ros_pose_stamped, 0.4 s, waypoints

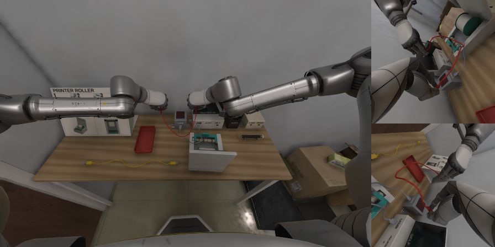R 632 -82 1082, 53 -8 -85, 14 99 0, 0, tips 17 39 134, 19 61 136, 7 48 68, -11 46 60. L 636 98 1081, 50 5 -87, -10 100 0, 0, tips 17 -39 135, 18 -60 136, 7 -49 68, -11 -47 60. Base. Head -3 48. Camera 135 -3 1521, 66 -4 -75, -5 -100 0
right_pose: {position: {x: 0.6323, y: -0.0824, z: 1.0816}, orientation: {x: 0.068, y: 0.958, z: -0.021, w: 0.276}}
right_gripper: {position: 0.0000}
right_thumb: {thumb_x: 0.0167, thumb_y: 0.0393, thumb_z: 0.1339}
right_index: {index_x: 0.0190, index_y: 0.0605, index_z: 0.1358}
right_middle: {middle_x: 0.0069, middle_y: 0.0484, middle_z: 0.0677}
right_ring: {ring_x: -0.0110, ring_y: 0.0464, ring_z: 0.0602}
left_pose: {position: {x: 0.6359, y: 0.0984, z: 1.0814}, orientation: {x: -0.047, y: 0.965, z: 0.012, w: 0.259}}
left_gripper: {position: 0.0000}
left_thumb: {thumb_x: 0.0167, thumb_y: -0.0394, thumb_z: 0.1346}
left_index: {index_x: 0.0176, index_y: -0.0601, index_z: 0.1358}
left_middle: {middle_x: 0.0071, middle_y: -0.0493, middle_z: 0.0679}
left_ring: {ring_x: -0.0108, ring_y: -0.0472, ring_z: 0.0604}
base: {forward: 0.0000, left: 0.0000, turn_left: 0.000}
head: {pan: -0.052, tilt: 0.838}

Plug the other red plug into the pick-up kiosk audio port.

right_pose: {position: {x: 0.6325, y: -0.0853, z: 1.0815}, orientation: {x: 0.069, y: 0.959, z: -0.019, w: 0.276}}
right_thumb: {thumb_x: 0.0227, thumb_y: 0.0542, thumb_z: 0.1289}
right_index: {index_x: 0.0203, index_y: 0.0450, index_z: 0.1297}
right_middle: {middle_x: 0.0068, middle_y: 0.0479, middle_z: 0.0680}
right_ring: {ring_x: -0.0109, ring_y: 0.0458, ring_z: 0.0604}
left_pose: {position: {x: 0.6361, y: 0.0956, z: 1.0816}, orientation: {x: -0.047, y: 0.965, z: 0.013, w: 0.259}}
left_gripper: {position: 0.0004}
left_thumb: {thumb_x: 0.0166, thumb_y: -0.0481, thumb_z: 0.1314}
left_index: {index_x: 0.0185, index_y: -0.0519, index_z: 0.1332}
left_middle: {middle_x: 0.0070, middle_y: -0.0488, middle_z: 0.0673}
left_ring: {ring_x: -0.0108, ring_y: -0.0471, ring_z: 0.0604}
base: {forward: 0.0277, left: -0.0971, turn_left: 0.000}
